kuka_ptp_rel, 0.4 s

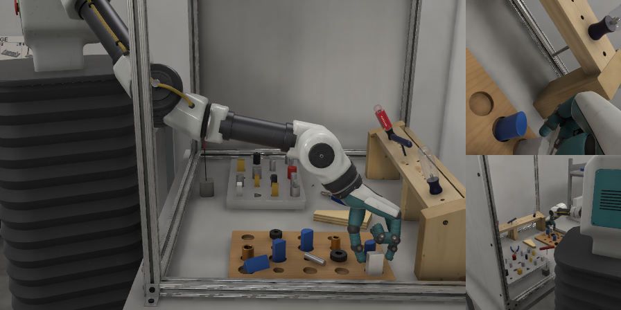R joints 20 40 51 33 -40 -13, 456 -642 831, -5 -22 -97, 98 -21 0, 22, tips 15 21 125, 15 73 126, 7 43 74, -10 40 66, -21 39 60. Torso joints 439. Base. Camera -86 -1372 1315, 33 89 -32, 94 -35 -1

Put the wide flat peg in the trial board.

GRIP(13.6)
SET_thumb({thumb_x -0.1, thumb_y 6.2, thumb_z 0.0})
SET_index({index_x 0.0, index_y -6.1, index_z 0.0})
